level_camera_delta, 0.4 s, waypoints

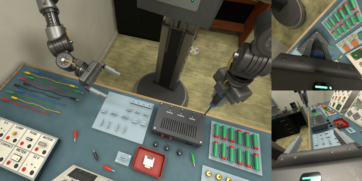R -114 551 372, 89 25 -38, -40 0 -92, 110. L 291 504 270, 0 100 0, 26 0 -97, 29. Base. Camera 719, -1 85 53, 100 2 0

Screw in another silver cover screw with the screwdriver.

R500500500500501500500 L500502500501551500471 B500500500
